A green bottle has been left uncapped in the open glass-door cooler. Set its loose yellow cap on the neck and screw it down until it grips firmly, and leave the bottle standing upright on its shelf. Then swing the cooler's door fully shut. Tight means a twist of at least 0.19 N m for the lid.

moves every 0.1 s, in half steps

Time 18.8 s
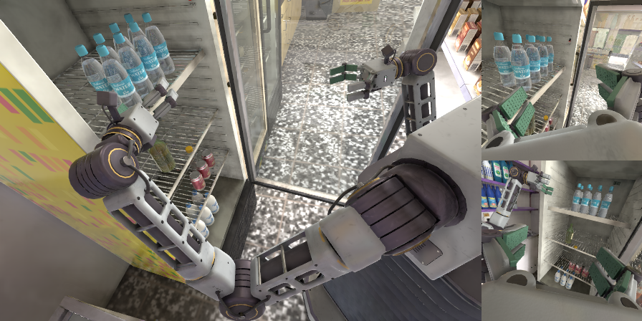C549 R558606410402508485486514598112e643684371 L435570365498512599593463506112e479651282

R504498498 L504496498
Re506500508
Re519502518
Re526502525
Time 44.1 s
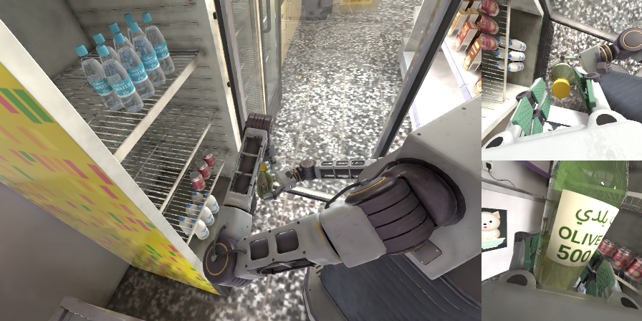C549 R493723398406509466466500594070e634679383 L496679397498600509597500522054e473644297

L503498497480484496500e489478538
L501498498491454498500
L501496498498434499500
L503498497500424500500
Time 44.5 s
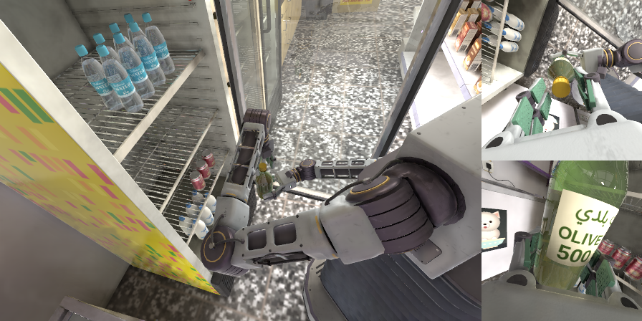C549 R493723398406509466466500594070e633679382 L495679397500600500587500550054e472642301

L504496498500420500500
L504496498500418500500
L503498500500416500500
L503498500500416500500
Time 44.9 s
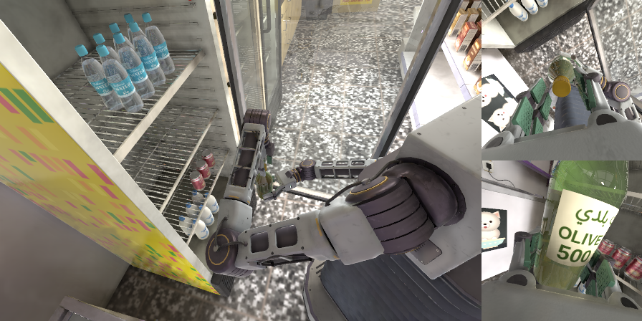C549 R493723398406509466466500594070e633679382 L495679397500600500549500587054e474646302

L504498498498416499500
L501496498498416499500
L503496500500416500500
L503496500500414500500
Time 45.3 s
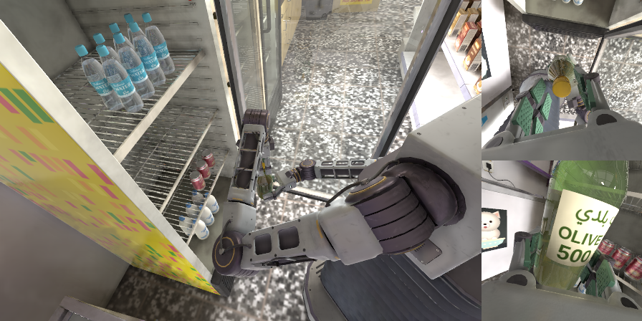C549 R493723398406509466466500594070e633679382 L495679397500600500478500598054e478650302

L504496498500414500500
L504498498498414499500
L503498500497414500500e525532513
L503498500499412502500
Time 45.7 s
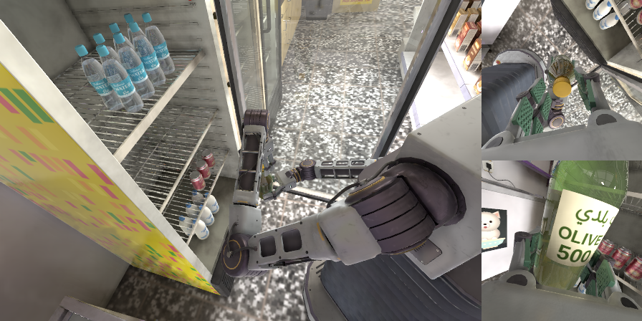C549 R493723398406509466466500594070e633679383 L495679397501600500423500564054e482656304

L504496498500414500500e521524509
L504496498500418500500e509508505
L501496498499418502500e502500504
L501496498498420499500e499498504
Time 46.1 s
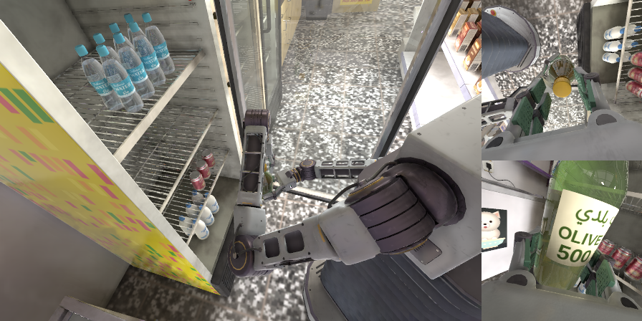C549 R493723398406509466466500594070e633679382 L495679397500600500400500505054e485659305

L504498498498420499500e499500504
L504496498500418500500e500500503
L503496500500418500500e500500503
L503496500500420500500e500500503
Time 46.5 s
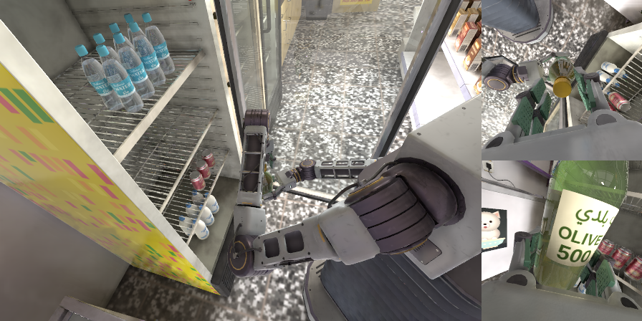C549 R493723398406509466466500594070e634679383 L495679397500600500416500446054e485659305

L504498498500420500500e499500504
L504496498500420500500e500498503
L503496500498418499500e499498504
L503496500498418499500e499498504
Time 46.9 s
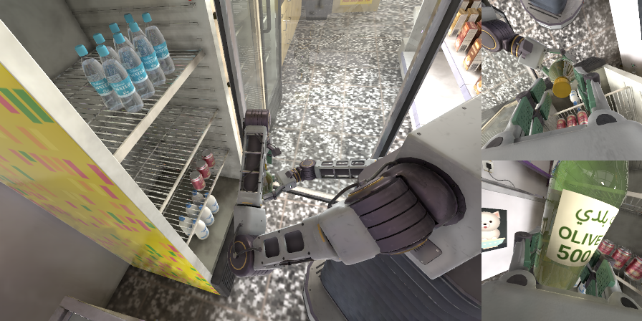C549 R493723398406509466466500594070e633679382 L495679397500600500456500410054e485659305

L503498497500420500500e500502503
L501496498500420500500e500500503
L503496500500420500500e500500503
L503496500500420500500e500498503
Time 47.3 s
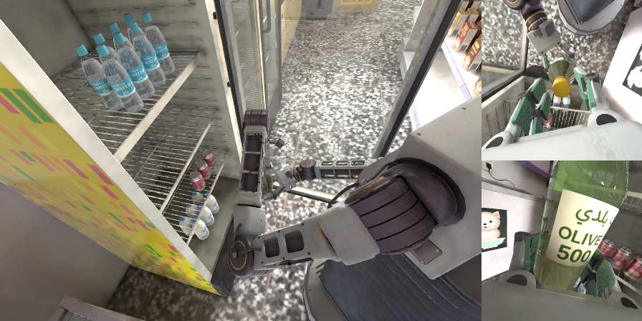C549 R493723398406509466466500594070e634679383 L495679397500600500523500403054e485659305

L504496498500438500500e500500503
L504496498500470500500
hold
hold
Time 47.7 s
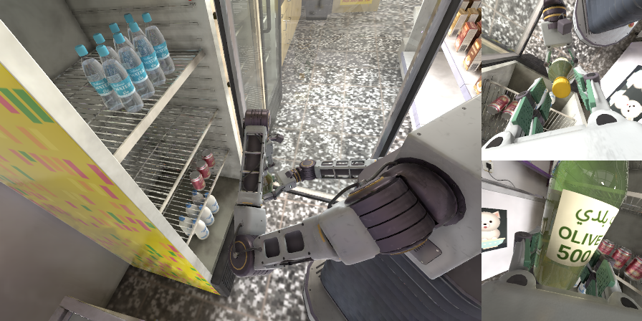C549 R493723398406509466466500594070e633679382 L495679397500600500550500413054e485660305

L501496498500500500460e493492499
L501496498500500500460e487486497
L501496498500500500460
L503498497500506500460
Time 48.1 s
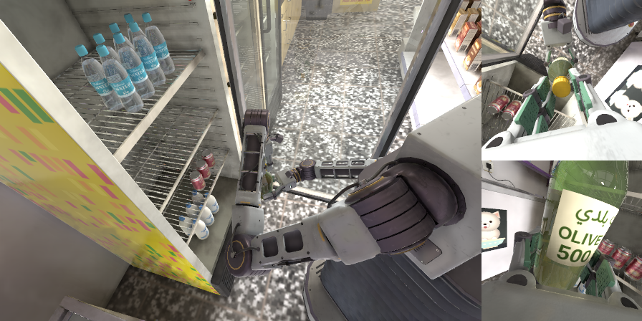C549 R493723398406509466466500594070e633679382 L495679397500600500550500413028e484658304

L504496498502538501472e464458493
L506496499502572501500e435418487
L501496498500584500500e435406490
L501496498500588500500e447408495
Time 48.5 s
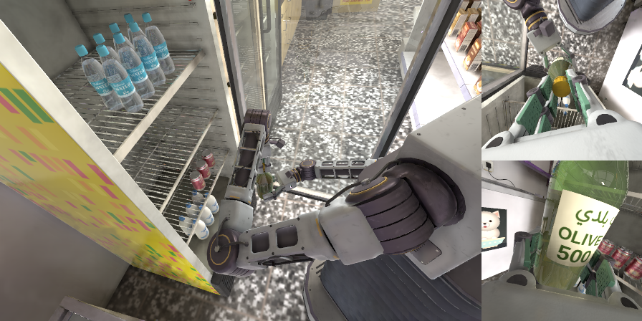C549 R493723398406509466466500594070e634679383 L495680397500600500508500400027e473644302

L503496500502588501500e459416497
L504496498503586500500e467424499
L504496498503582500500e477440502
L504496498503580500500
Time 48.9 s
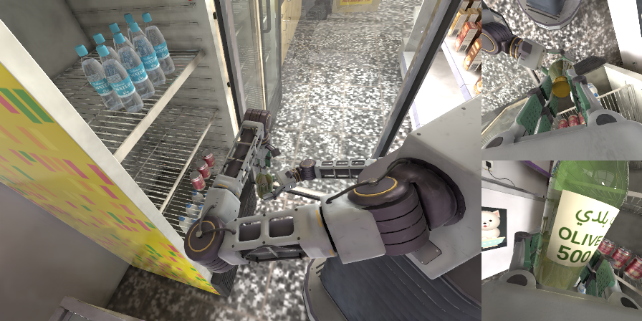C549 R493723398406510466466500594070e634679383 L495680397500600499446499416027e466628301

L503494500503582500500
L503496500503580500500
L503496500501580498500e497492500
L503496500501582498500
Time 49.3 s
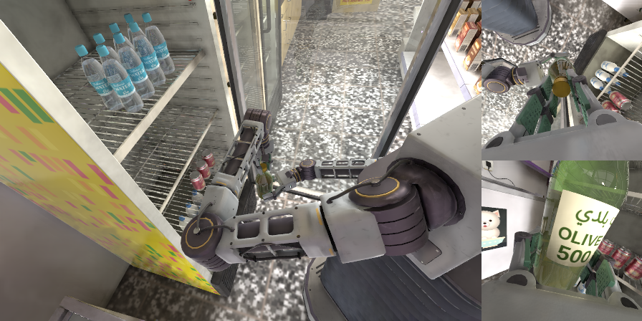C549 R493723398406510466466500594070e634679383 L495680397500600499407499462027e465626302

L504496498503582500500
L504496498503582500500
L503496500501580498500
L503496500501580498500
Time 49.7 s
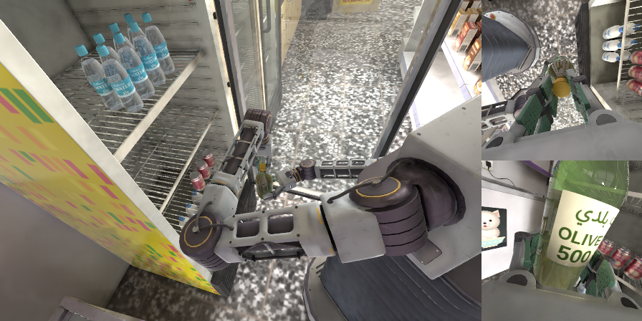C549 R493723398406510466466500594070e634679383 L495680397499600499403500523027e465624302

L504496498501580498500e497490500
L504496498501582498500
L503496500501582498500
L504496498501582498500
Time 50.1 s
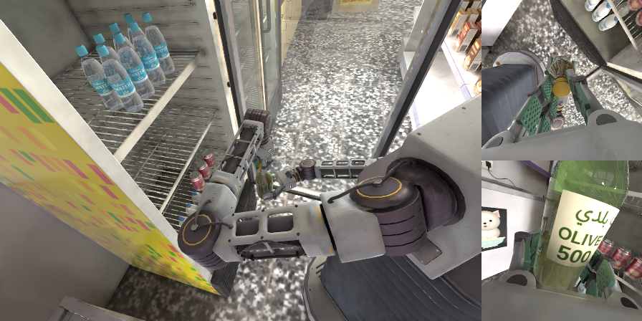C549 R493723398406510466466500594070e634679383 L495680397500600500434500576027e464623302

L504496498501580498500
L504496498500580500500
L503496500500582500500
L501496498501582498500e497490500
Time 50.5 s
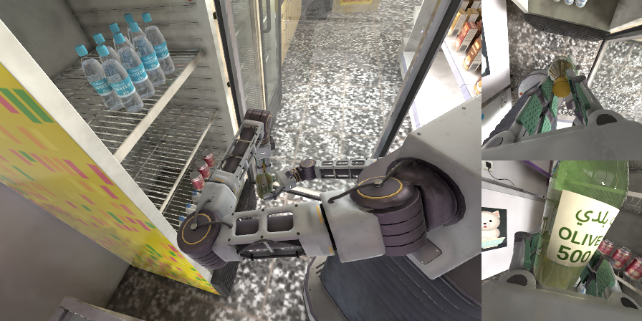C549 R493723398406509466466500594070e634679383 L495680397499600500482500598027e464622302

L501496498501582498500
L504496498502580501500
L504496498502580501500
L503496500501582498500
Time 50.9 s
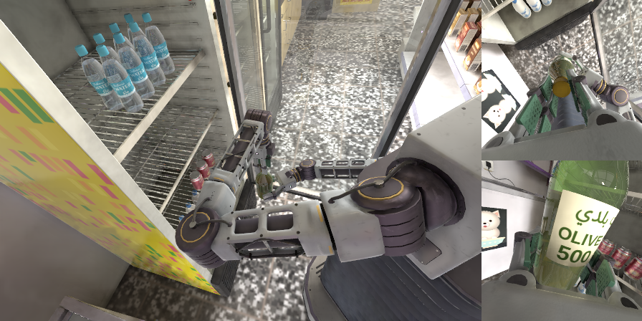C549 R493723398406509466466500594070e634679383 L495680397499600500543501590027e464621302

L501496498501582498500
L503496500503582500500
L504496498503582500500
L504496498501576498500e499492504
